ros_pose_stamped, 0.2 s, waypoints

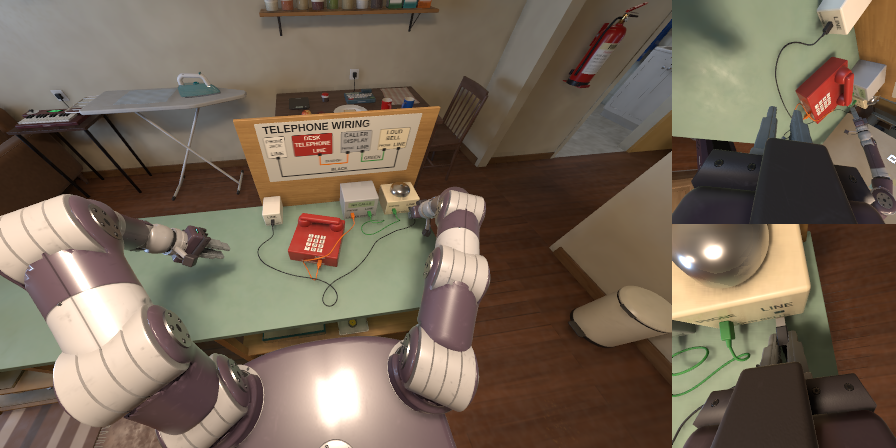R 642 -440 36, 57 0 -82, 0 -100 0, 14. L 450 286 188, 28 -50 -82, 41 -71 57, 22. Base. Camera 19 -11 775, 64 -9 -77, -14 -99 0
right_pose: {position: {x: 0.6420, y: -0.4396, z: 0.0357}, orientation: {x: 0.954, y: 0.000, z: 0.299, w: 0.001}}
right_gripper: {position: 0.0138}
left_pose: {position: {x: 0.4501, y: 0.2856, z: 0.1879}, orientation: {x: 0.921, y: 0.249, z: 0.076, w: 0.290}}
left_gripper: {position: 0.0218}
base: {forward: 0.0000, left: 0.0000, turn_left: 0.000}

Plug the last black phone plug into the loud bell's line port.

right_pose: {position: {x: 0.6492, y: -0.4401, z: 0.0370}, orientation: {x: 0.954, y: 0.000, z: 0.300, w: 0.001}}
right_gripper: {position: 0.0000}
left_pose: {position: {x: 0.4501, y: 0.2855, z: 0.1879}, orientation: {x: 0.920, y: 0.250, z: 0.077, w: 0.291}}
base: {forward: 0.0000, left: 0.0001, turn_left: 0.000}
